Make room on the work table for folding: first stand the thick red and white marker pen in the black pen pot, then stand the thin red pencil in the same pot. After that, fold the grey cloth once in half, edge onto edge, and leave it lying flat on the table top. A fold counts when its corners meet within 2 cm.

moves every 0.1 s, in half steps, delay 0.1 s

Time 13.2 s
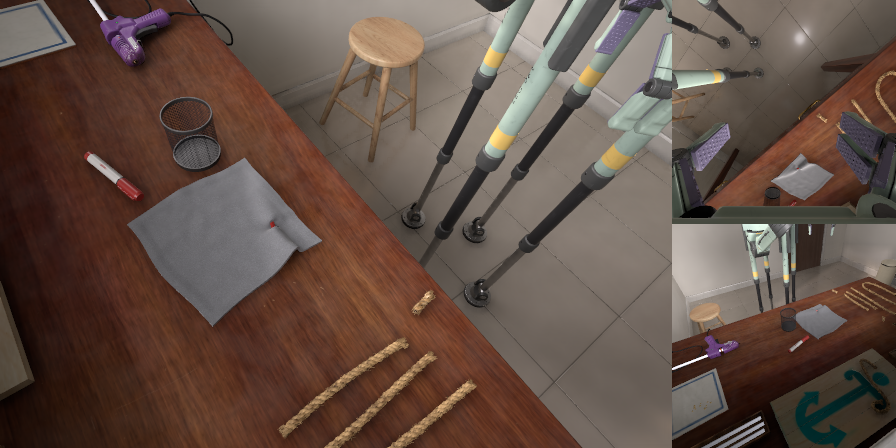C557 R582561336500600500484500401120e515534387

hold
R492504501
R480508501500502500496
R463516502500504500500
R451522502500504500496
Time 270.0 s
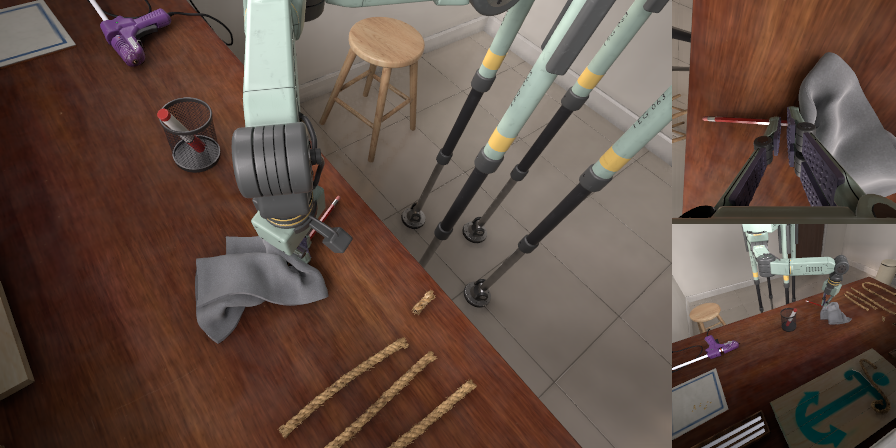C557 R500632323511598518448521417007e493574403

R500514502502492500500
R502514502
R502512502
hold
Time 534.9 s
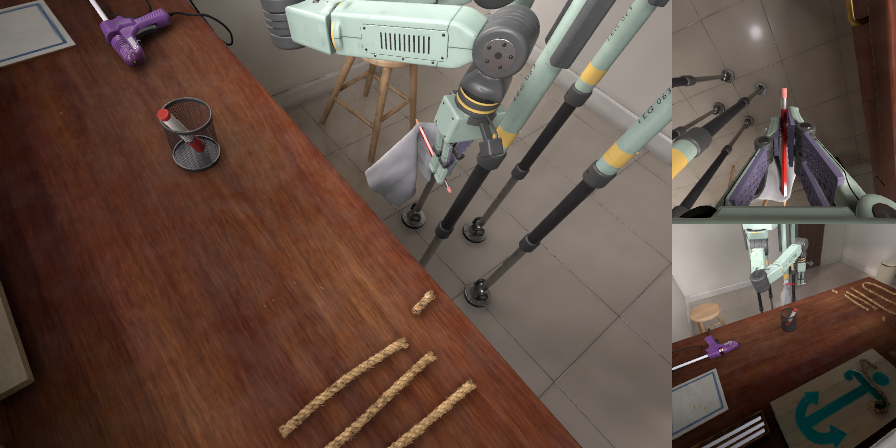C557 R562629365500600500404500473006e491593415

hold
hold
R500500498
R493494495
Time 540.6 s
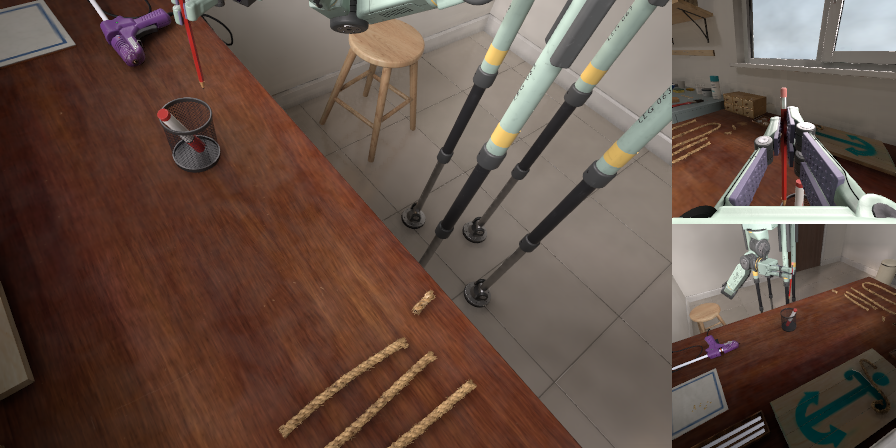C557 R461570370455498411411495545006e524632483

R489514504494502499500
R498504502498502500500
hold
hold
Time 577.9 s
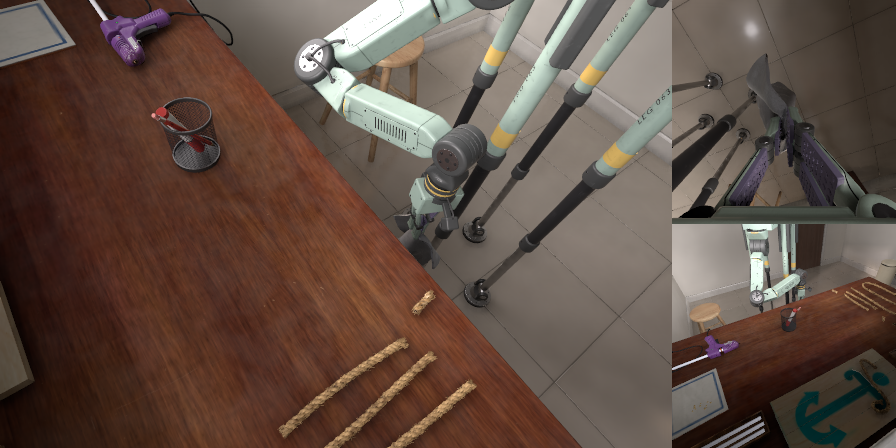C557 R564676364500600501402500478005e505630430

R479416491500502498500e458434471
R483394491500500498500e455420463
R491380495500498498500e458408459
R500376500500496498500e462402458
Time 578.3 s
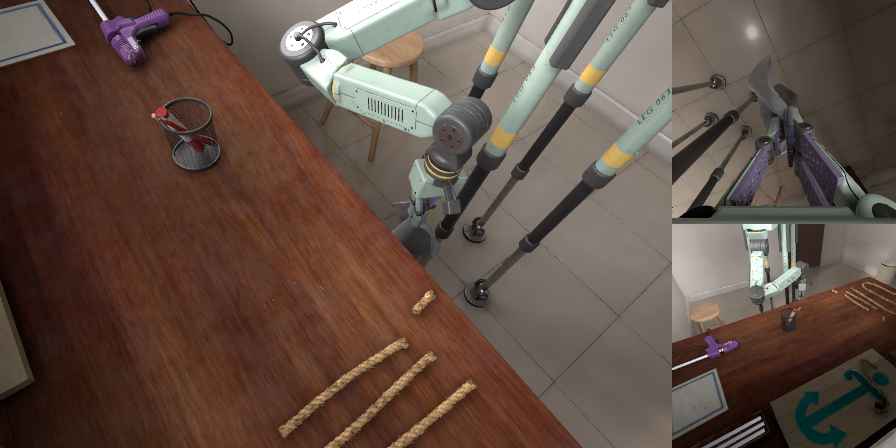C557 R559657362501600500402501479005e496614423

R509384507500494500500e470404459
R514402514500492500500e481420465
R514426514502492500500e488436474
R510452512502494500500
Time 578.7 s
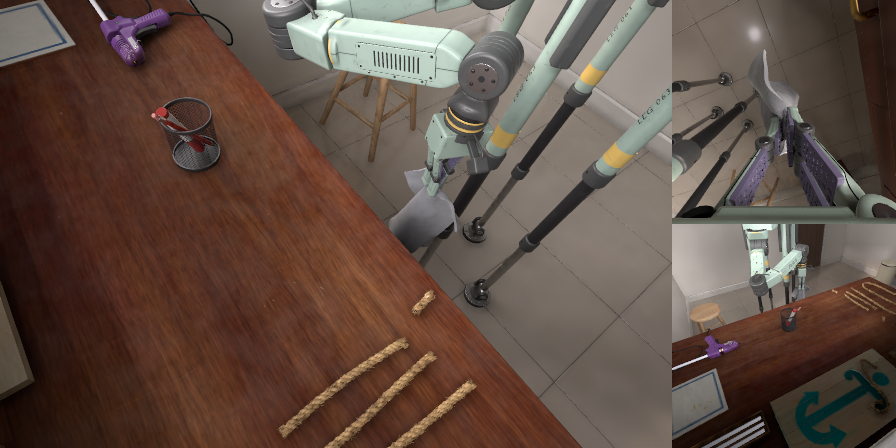C557 R561633364500600499403500474005e491596415

R505480505
hold
hold
hold
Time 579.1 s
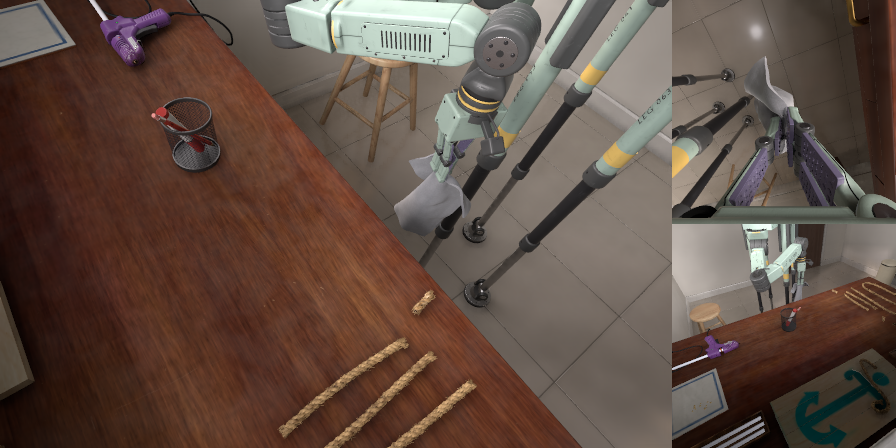C557 R562629365500600500404500473005e491594414

R500498500
R496496499500498500500e497490504
R488492498500494500500e495474509
R480484497502488500500e489456517
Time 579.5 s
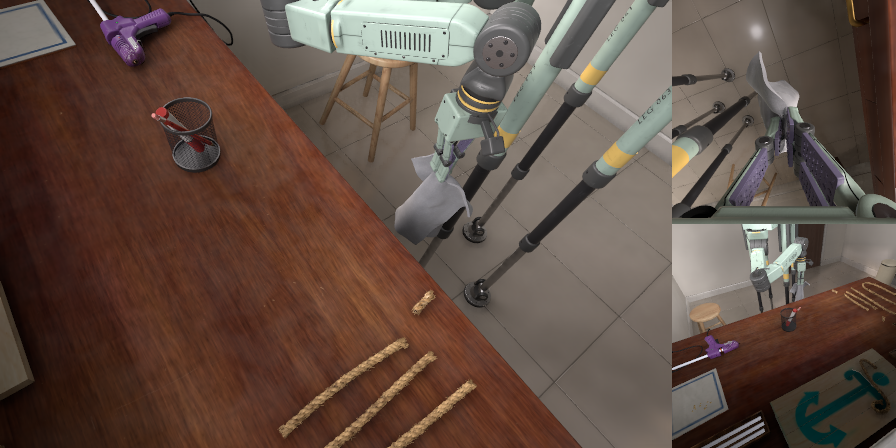C557 R562629365500600500404500472005e490591415

R474474496502484500500e486438524
R468466495502482500500e487420530
R464460494500480500500
R464456494500478498500e495400546
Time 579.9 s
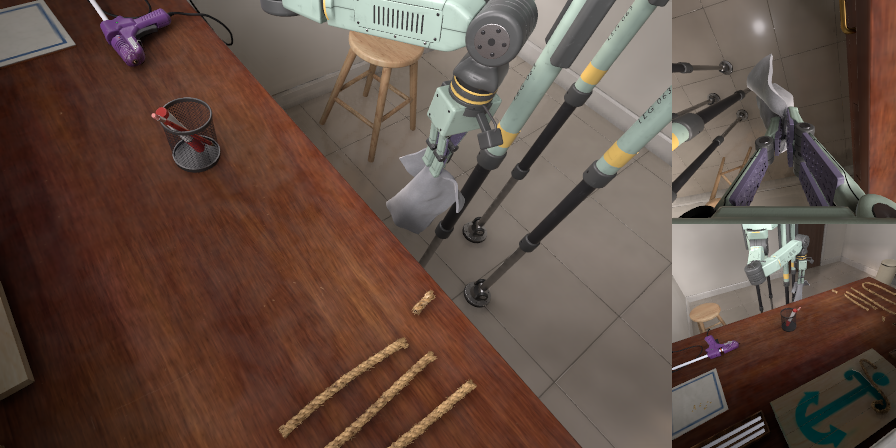C557 R556622364499600502408500460005e488577421

R468458495500478498500e503378547
R475456494498480500500e510398540
R479460495498484500500e513420534
R484468496498486500500e514436526
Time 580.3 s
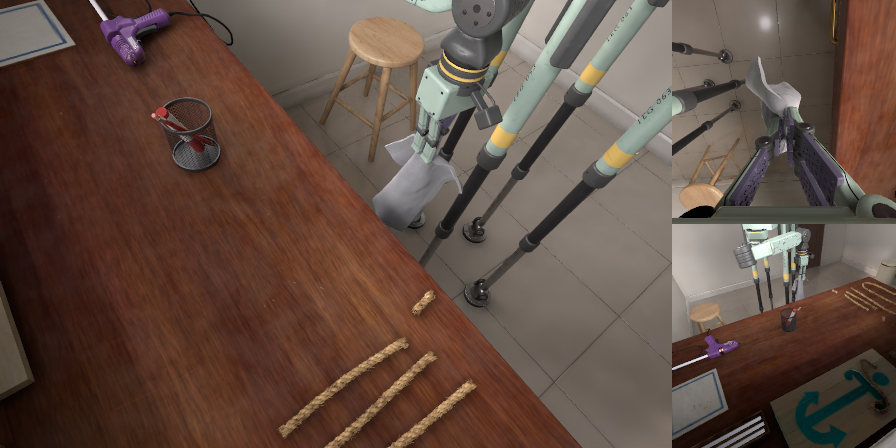C557 R549613363500600501416500446005e490555430

R490478496500490500500e511456518
R494488497
R498496498500498500500
R500500500
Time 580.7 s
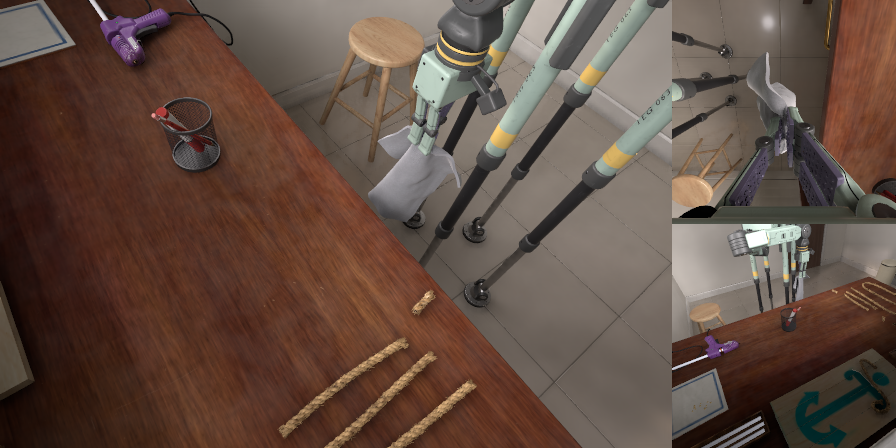C557 R547609362500600501419500442005e491549432

hold
hold
hold
hold
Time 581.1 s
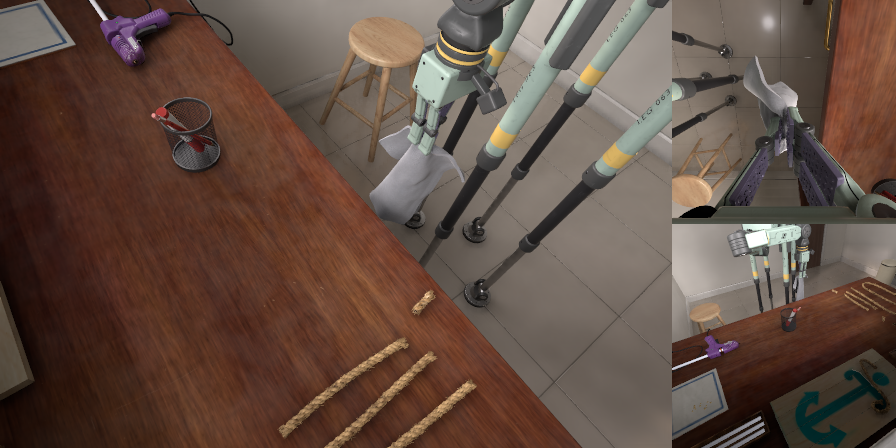C557 R548609362500600500419500441005e491549432

hold
hold
hold
hold
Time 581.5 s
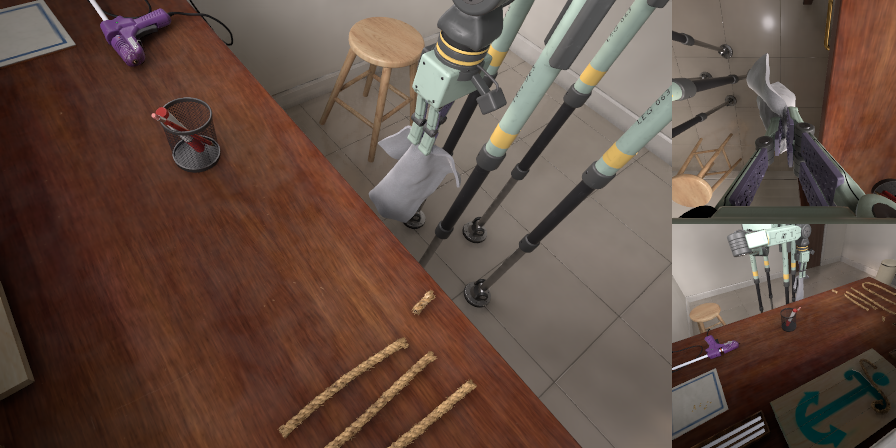C557 R548609362500600500419500441005e491549432

hold
hold
hold
hold
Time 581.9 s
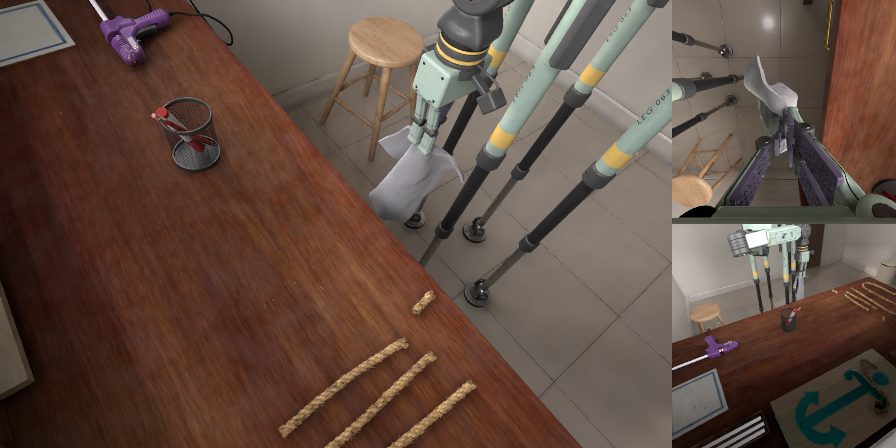C557 R548609362500600500419500441005e491549432

hold
hold
hold
hold
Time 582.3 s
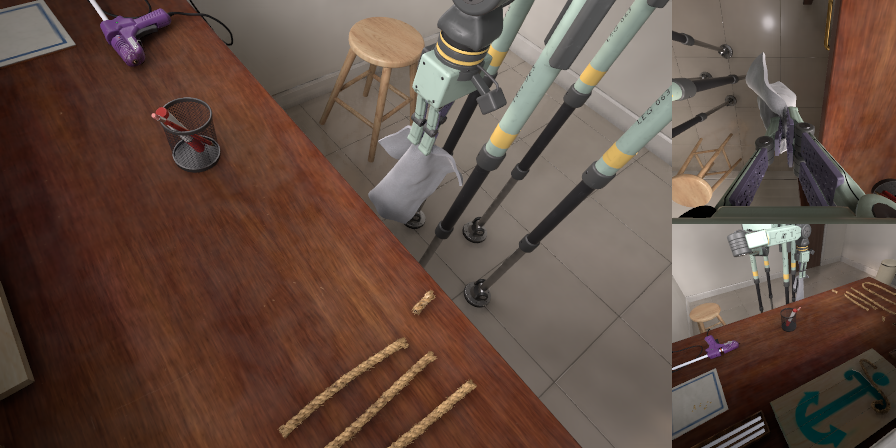C557 R548609362500600500419500441005e491549432

hold
hold
hold
hold
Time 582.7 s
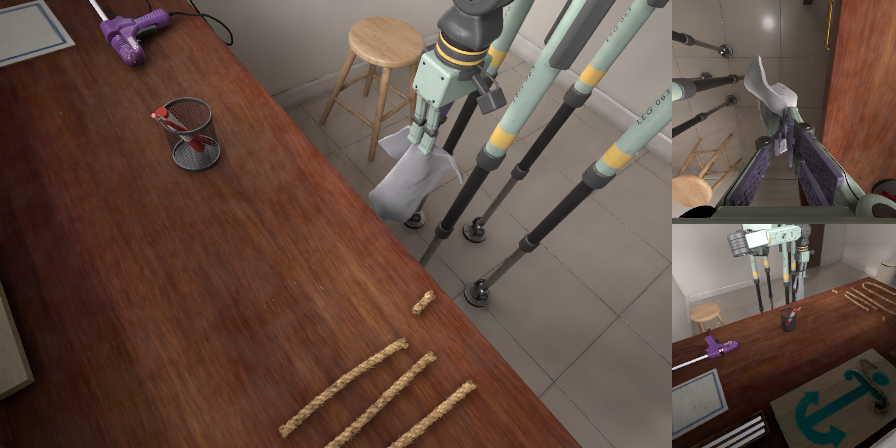C557 R548609362500600500419500441005e491549432

hold
hold
hold
hold
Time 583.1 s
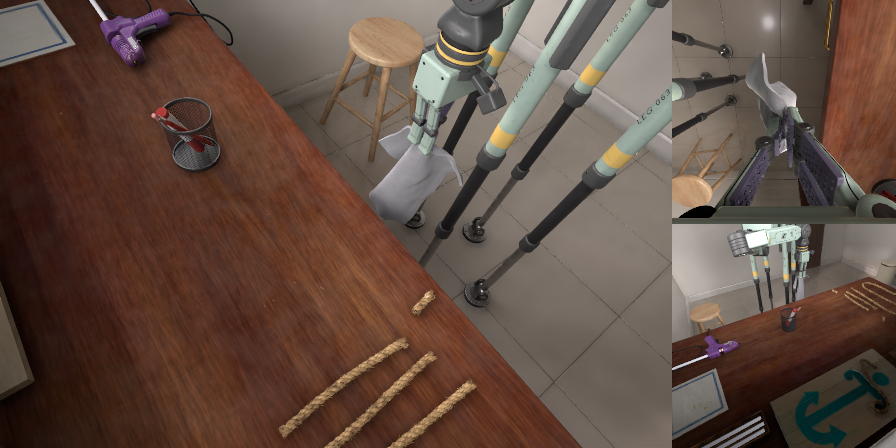C557 R548609362500600500419500441005e491549432

hold
hold
hold
hold
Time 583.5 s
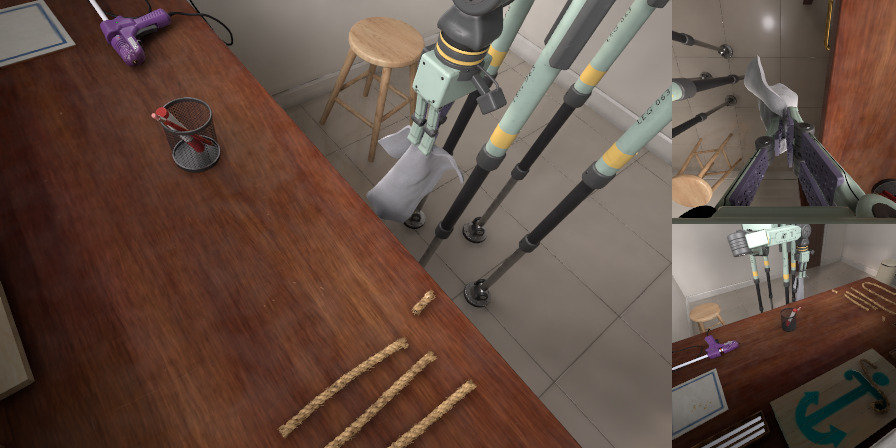C557 R548609362500600500419500441005e491549432

hold
hold
hold
hold
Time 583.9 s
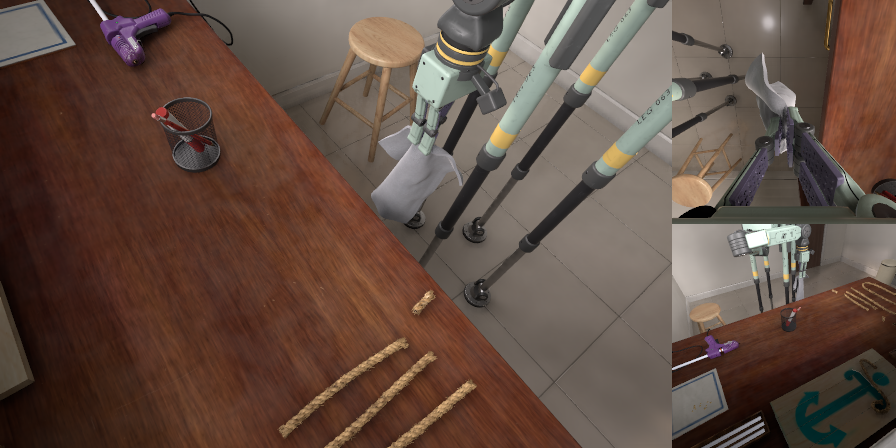C557 R548609362500600500419500441005e491549432

hold
hold
hold
hold
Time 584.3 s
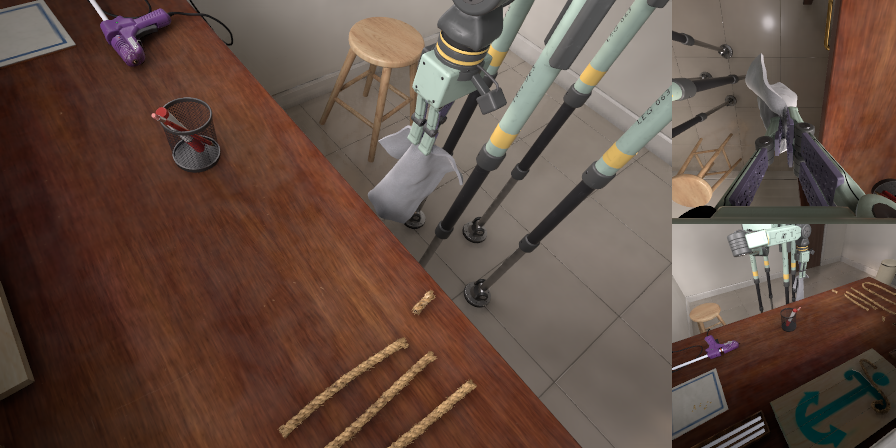C557 R548609362500600500419500441005e491549432

hold
hold
hold
hold
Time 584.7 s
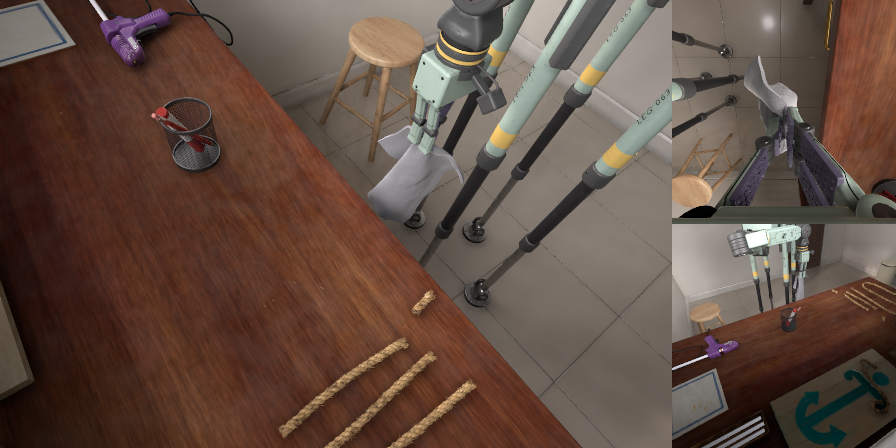C557 R548609362500600500419500441005e491549432

R494500497
R489500492
R484500487
R478500482
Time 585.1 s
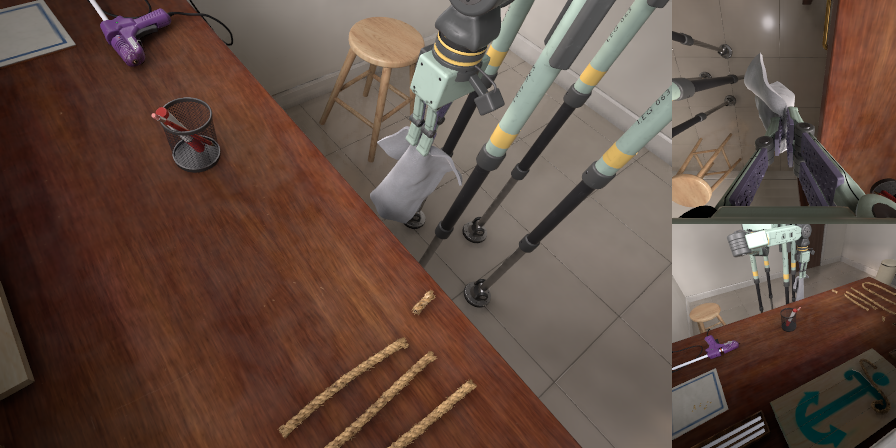C557 R546609361500600500419500441005e491549432

R471500479
R467502477
R465502476
R467500477
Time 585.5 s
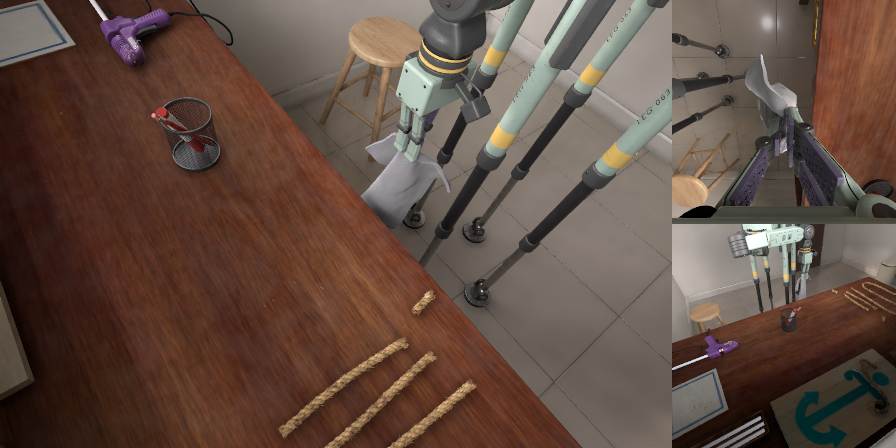C557 R540609356500600501419500441005e491551432

R467500477
R467502477
R467502477
R467502477
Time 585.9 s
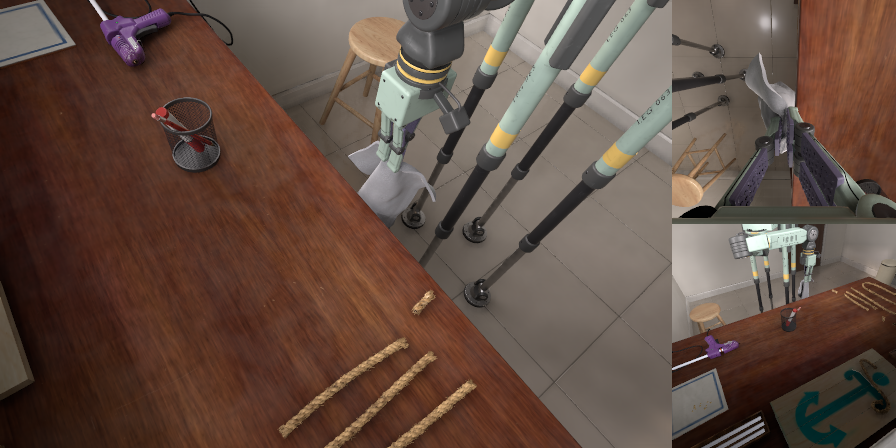C557 R532610351500600501419500441005e490552431

R469502477
R469502477
R467502477
R467502477
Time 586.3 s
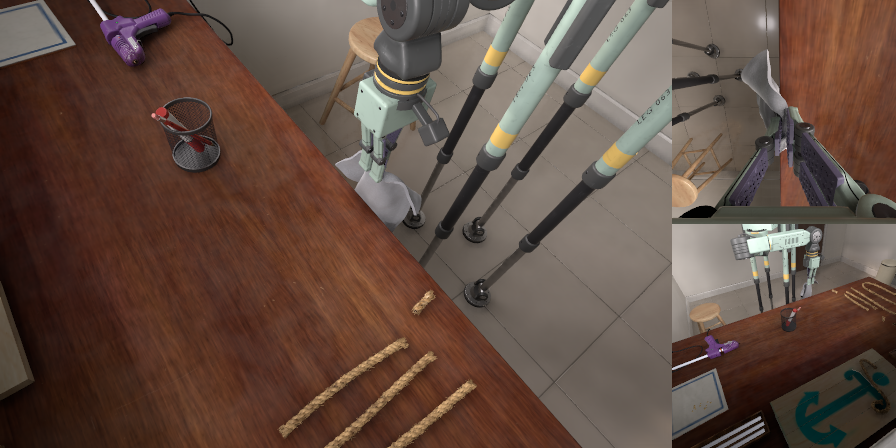C557 R525610346500600501419500441005e490553429

R467504477
R469504477
R469506477498500500500
R467506477
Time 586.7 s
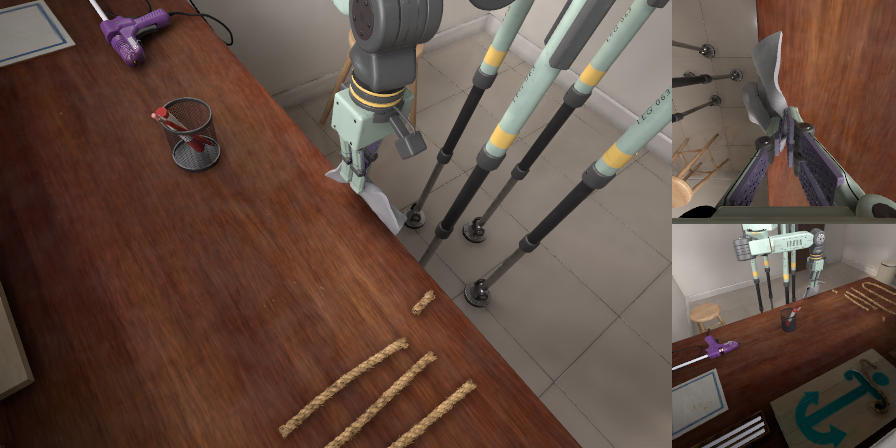C557 R519611341500600501419500441005e490555426

R467508479
R469508477
R469510477
R467510477
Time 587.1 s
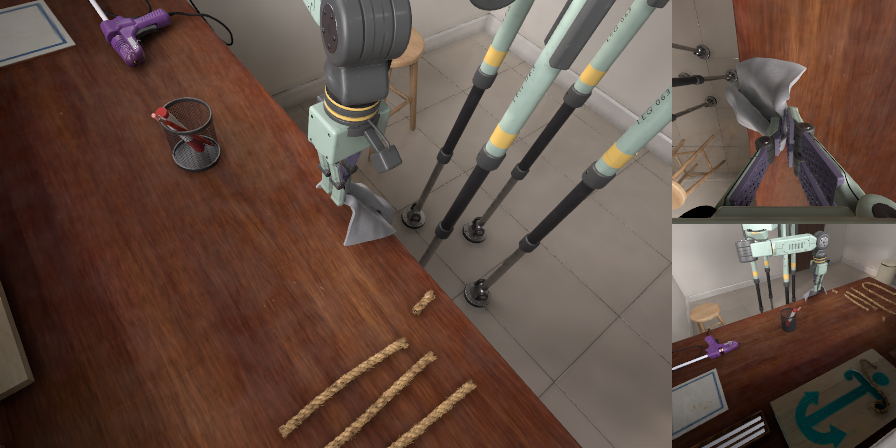C557 R511613336501600500419500441005e490556423

R467510479
R469510479
R473510480
R474510482
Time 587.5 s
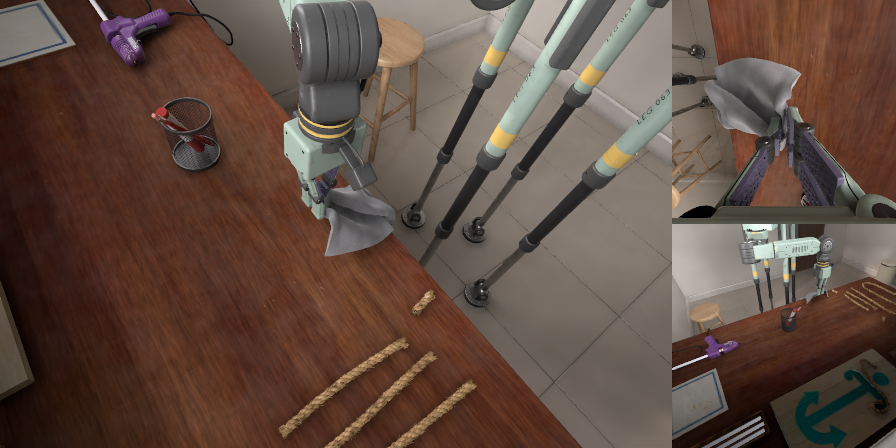C557 R504615331501600500419500441005e490558420

R482508487
R487504490
R495502493
hold
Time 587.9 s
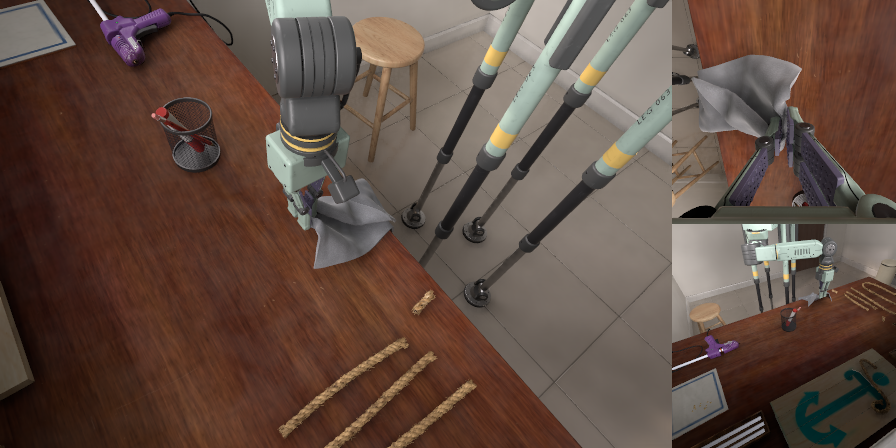C557 R501616328500600500419500441005e490559418

R500500500
hold
hold
hold
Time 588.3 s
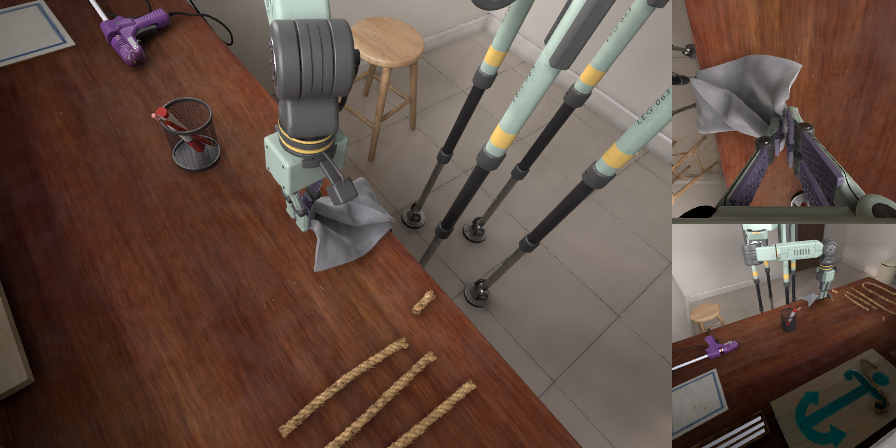C557 R501617328500600500419500441005e490559418

hold
hold
R494500497
R489500492
